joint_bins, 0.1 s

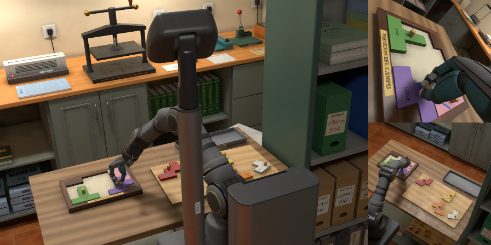R joints -9 47 4 82 40 26 -62, 586 186 888, -5 3 -100, 75 67 -2, 6, tips 12 30 104, 18 46 105, 4 50 104. Torso joints 569. Base. Camera -908 513 1851, 83 -34 -44, -39 -92 -5

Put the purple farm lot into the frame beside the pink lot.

128 128 128 128 128 128 128 32 128 127 128 128 129 128 128 129 128 128 128 128 128
